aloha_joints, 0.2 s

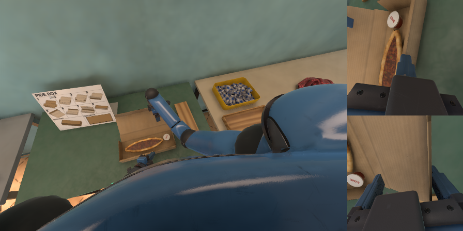R joints -23 21 85 0 -106 -65, 521 -31 103, 0 0 -100, 100 -5 0, 93. L joints -33 -46 124 13 -32 -79, 262 66 69, 55 -50 -67, -76 3 -65, 0. Torso joints 733. Base. Camera 90 -20 841, 45 -15 -88, -31 -95 0
[-0.572, -0.797, 2.169, 0.230, -0.552, -1.372, 0.00, -0.394, 0.365, 1.490, 0.002, -1.856, -1.127, 0.99, 0.733, 0.000, 0.000, 0.000]

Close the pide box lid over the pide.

[-0.563, -0.787, 2.157, 0.240, -0.567, -1.382, 0.00, -0.411, 0.361, 1.505, 0.006, -1.866, -1.110, 0.99, 0.733, 0.000, 0.000, 0.000]
